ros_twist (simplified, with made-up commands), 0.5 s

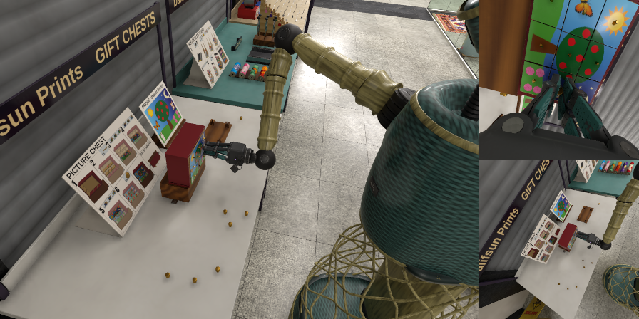R 707 -356 155, 97 -22 0, 0 0 100, 9. Base. Camera 621 647 987, -3 -75 -66, -100 0 5

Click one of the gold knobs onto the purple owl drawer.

twist: {linear: {x: 0.000, y: 0.000, z: 0.000}, angular: {x: 0.00, y: 0.00, z: 0.00}}
gripper: {position: 0.000}
cmd_vel: {linear: {x: 0.000, y: 0.000}, angular: {z: 0.000}}
